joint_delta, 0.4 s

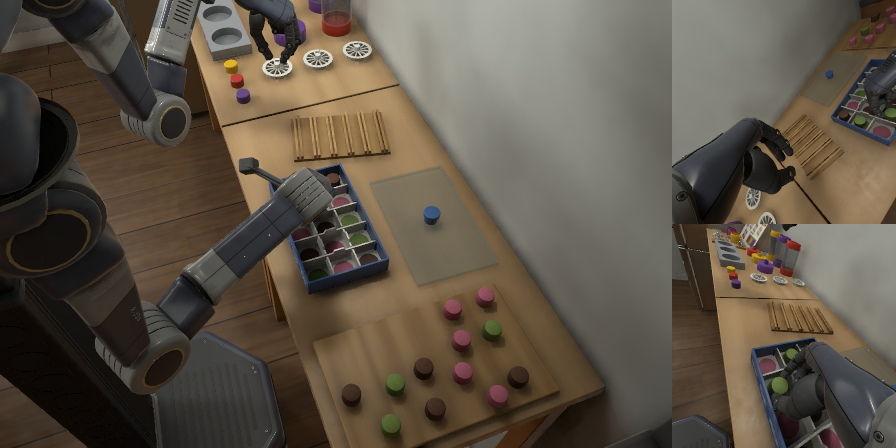R joints -22 7 -9 87 31 -65 -19, 365 88 35, -25 21 -95, 64 77 0, 12, tips 15 29 124, 15 67 126, 7 44 71, -10 40 63, -21 40 57. L joints 19 19 22 117 27 -112 -45, 399 325 211, 0 0 -100, -94 33 0, 13, tips 15 -33 124, 24 -61 126, 6 -61 126, -10 -40 66, -22 -39 59. Torso joints 726. Base. Camera 249 -578 852, 18 59 -79, 96 -29 0

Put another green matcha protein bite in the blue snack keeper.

R502499501497502501495501t500499500i500501500m500500500r500500500l500500500 L500500500500500500500501t500500500i500501500m500500500r500500500l500500500
